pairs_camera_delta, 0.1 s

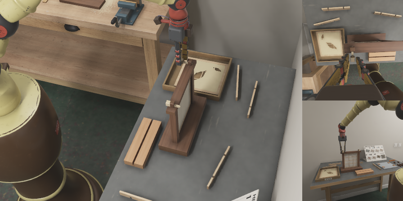R 112 -163 1519, 8 64 77, -35 74 -58, 24. Camera 1355, -9 -63 -77

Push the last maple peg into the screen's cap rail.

position x=-11 y=-6 z=+4
